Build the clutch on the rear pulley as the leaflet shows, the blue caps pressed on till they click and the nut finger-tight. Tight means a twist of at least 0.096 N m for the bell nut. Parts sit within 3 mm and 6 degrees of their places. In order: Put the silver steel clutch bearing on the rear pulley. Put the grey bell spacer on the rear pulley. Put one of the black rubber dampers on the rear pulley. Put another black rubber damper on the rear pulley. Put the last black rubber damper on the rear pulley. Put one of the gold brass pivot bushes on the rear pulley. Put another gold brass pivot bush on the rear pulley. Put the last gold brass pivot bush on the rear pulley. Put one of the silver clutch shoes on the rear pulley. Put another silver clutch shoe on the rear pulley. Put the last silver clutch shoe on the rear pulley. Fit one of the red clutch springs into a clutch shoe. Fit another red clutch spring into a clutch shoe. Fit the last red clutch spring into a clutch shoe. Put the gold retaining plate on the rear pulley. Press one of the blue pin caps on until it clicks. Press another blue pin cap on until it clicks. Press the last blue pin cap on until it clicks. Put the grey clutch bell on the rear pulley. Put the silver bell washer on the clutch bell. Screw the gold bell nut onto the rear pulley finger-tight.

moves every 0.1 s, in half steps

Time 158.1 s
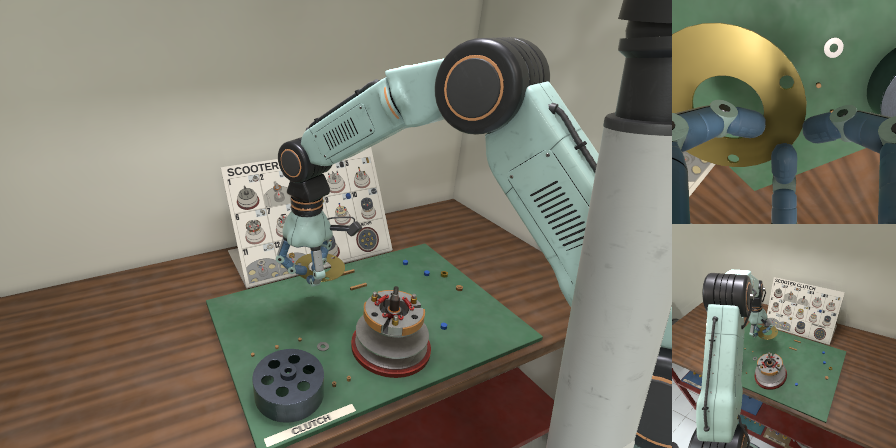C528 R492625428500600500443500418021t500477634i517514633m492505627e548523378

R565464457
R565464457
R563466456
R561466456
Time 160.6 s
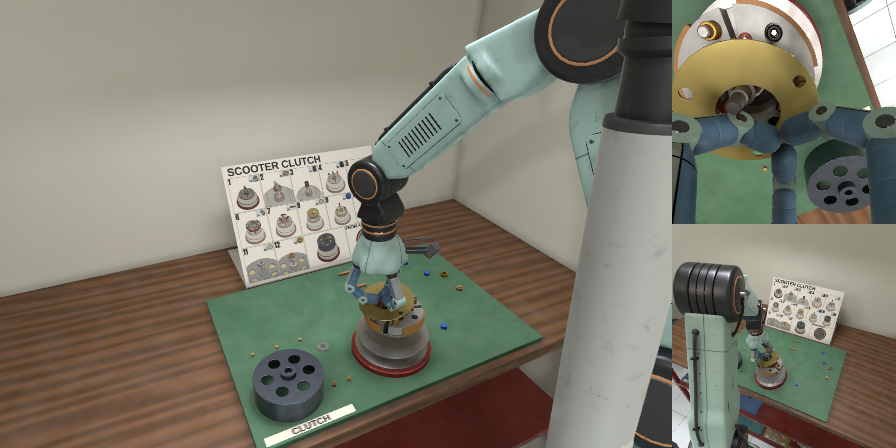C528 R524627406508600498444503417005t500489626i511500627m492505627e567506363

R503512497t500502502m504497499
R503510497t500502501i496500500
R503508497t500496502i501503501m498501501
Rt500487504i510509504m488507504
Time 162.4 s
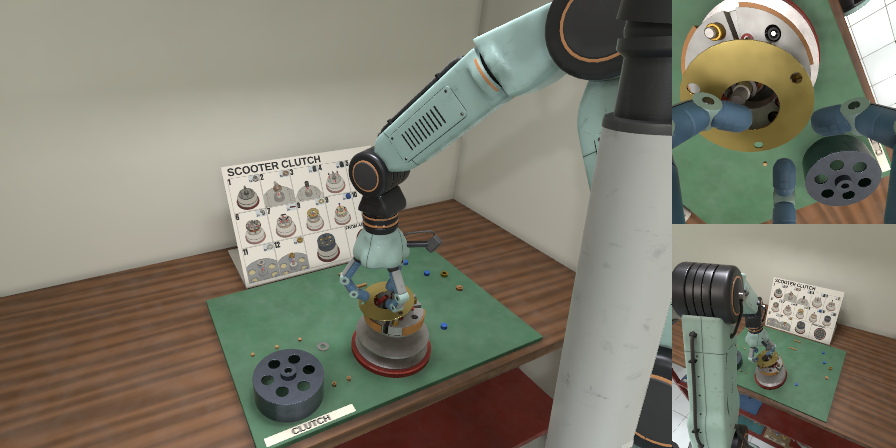C528 R525620406507600499444503417045t500467634i525515632m475515633e569505361

R507408510t500499502i507504506m493504506
R513424524500498506500t500493509i516509514m484509514
R519450535501496510500t500473512i525514513m475514512
R519494538501496510500t500470510i525514508m475514508
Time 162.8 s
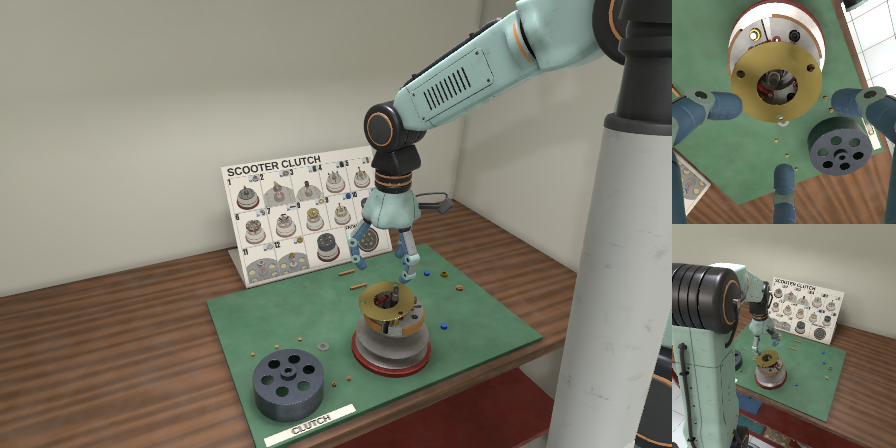C528 R527607411503600499445501416073t500458643i540523645m460523645e577501356

R514530531501496507500t500477504i517510502m483510502
R509538520
R503530508t500496499
R499516501
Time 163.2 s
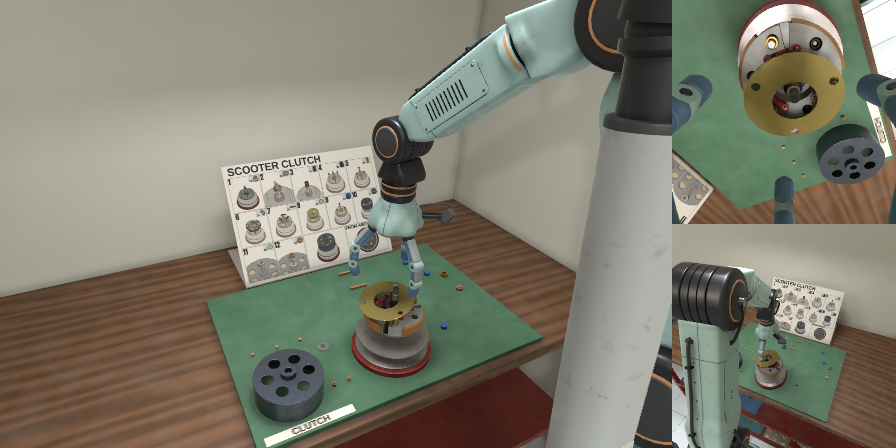C528 R529613416500600500447500415114t500435647i557533647m443533647e575502359

R500506500
hold
hold
R494510494504500493500t500499500i501501500m499501500
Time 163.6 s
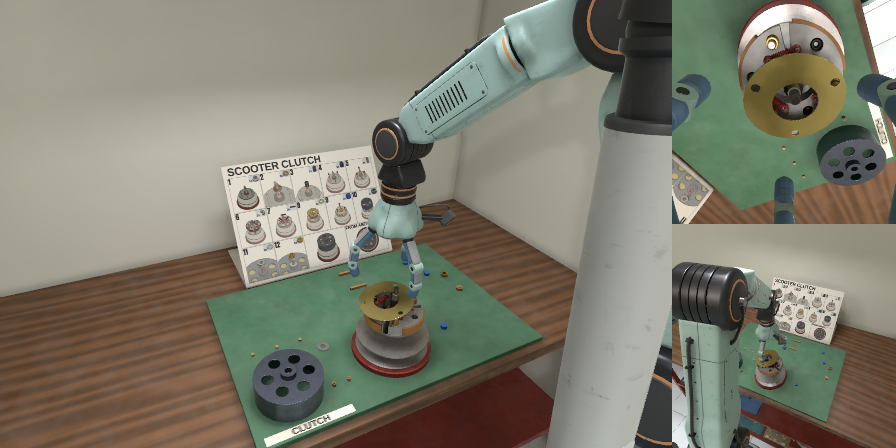C528 R529614416500600500447501415115t500434646i557533647m443533647e575503360

R491518489507500484500
R490522487508500483500t500499500
R489524489508500483500m499500500
R490526490507500484500
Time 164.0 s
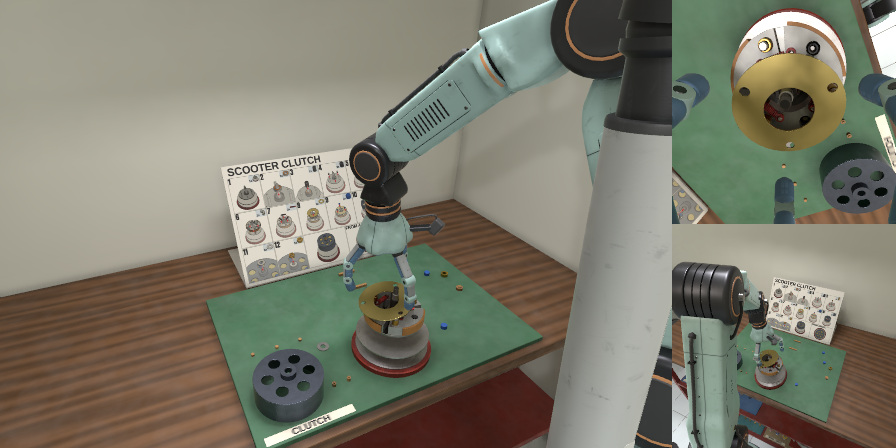C528 R527619413513599506448513416117t500434646i557533647m442534647e570504361

R494528492506500489500
R500532497503500494500
R504534501
R503526503
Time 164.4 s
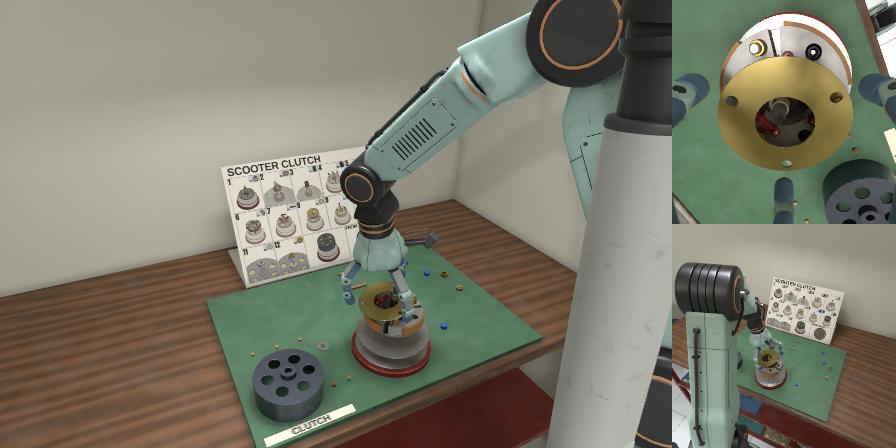C528 R528626413517598508448516416117t500433646i558533647m442533647e565507364

R501516501
hold
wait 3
Rt500505500i496497500m504498500
hold
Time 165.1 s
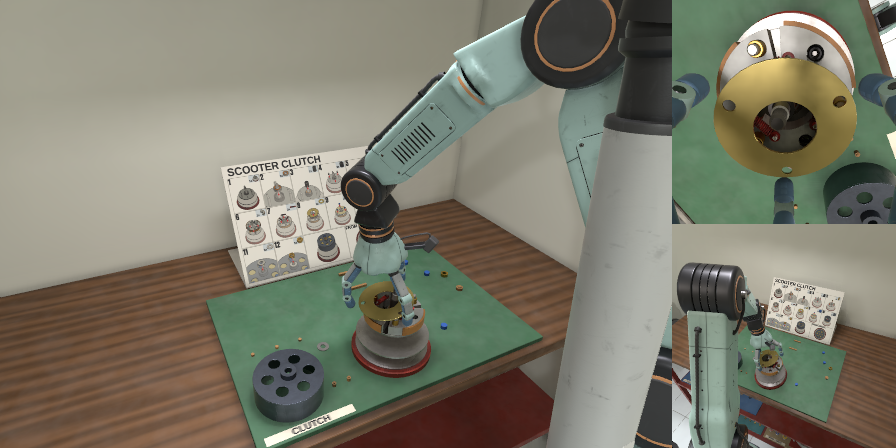C528 R528627413517598508448516416116t500434646i557533647m443533647e565507365

Rt500505500i496497500
Ri496498500m504498500
hold
Rt500501500m503498500
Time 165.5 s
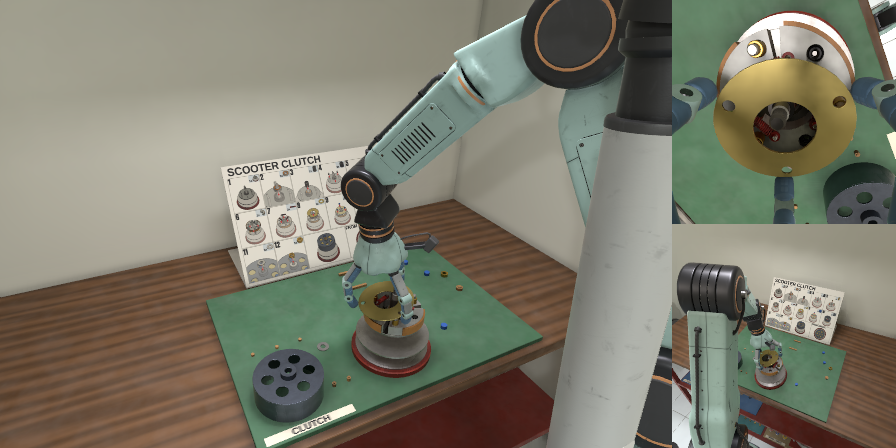C528 R528627413517598508448516416105t500439646i552530647m447531647e565507365

Rt500499500i497498500
Rt500501500i495497500m504498500
Rt500503500i494497500m505497500
Ri494497500m505497500
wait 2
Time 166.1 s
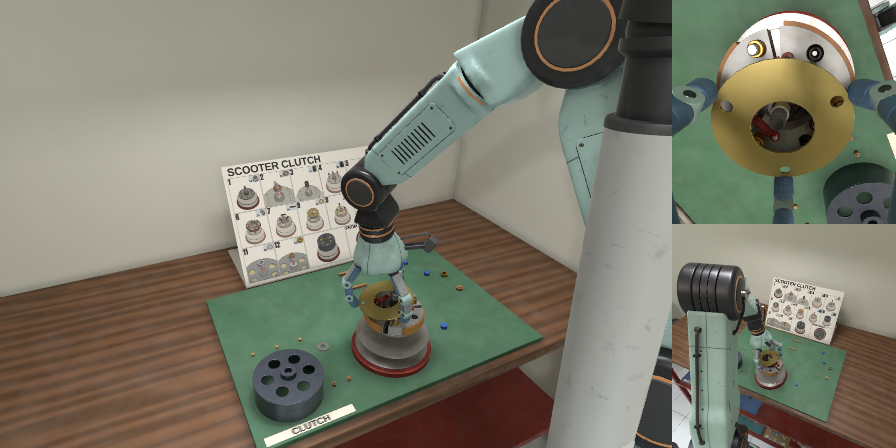C528 R528627413517598508448516416102t500440646i551529646m448529647e565507365

R506498500503510500500i496498500m504498500
R511496500504520501500t500501500m503499500
R514496500503522503500i497499500
R511498500501522504500i498499500
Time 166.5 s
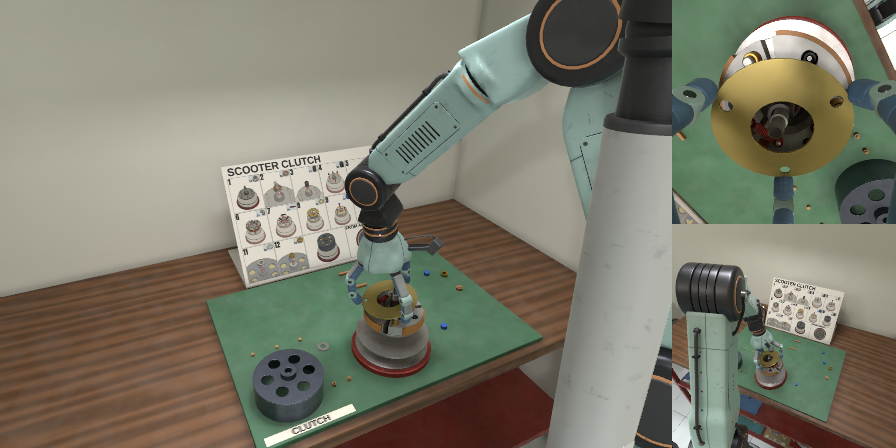C528 R530627413517598508439517423103t500439646i551529646m448529646e566506364

R508500500501520507500t500501500m502500500
R506500500501518507500
R504500501500518508500
R503500500499518510500t500500501
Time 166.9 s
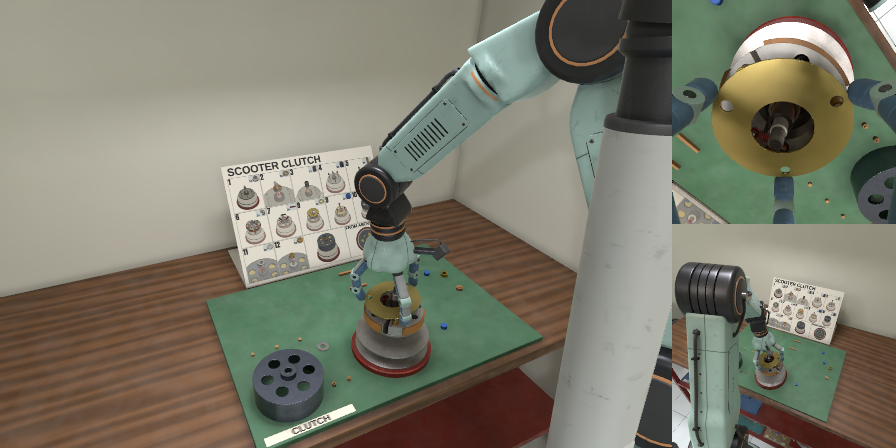C528 R531627413513599507427514433103t500439646i551529646m448530646e568506364

R503500500497518508500i498500500
R504500501499518507500
R504502501499520507500t500502499i501501500m500499500
R503502500497518508500t500502499
